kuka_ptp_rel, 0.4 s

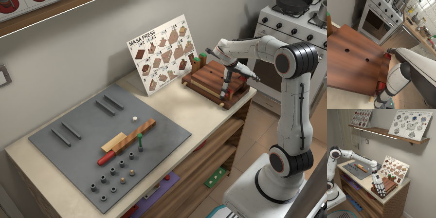R joints 22 15 108 -55 68 75, 507 -290 72, -6 13 -99, -15 -98 -12, 136, tips 2 -18 171, 33 198 145, 6 218 145, -25 206 138, -45 180 115. Torso joints 480. Base. Camera -72 761 1070, 51 -50 -71, -70 -72 1

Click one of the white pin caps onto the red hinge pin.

PTP_REL {A1 -0.01, A2 -0.42, A3 0.46, A4 -0.51, A5 -0.45, A6 0.17}
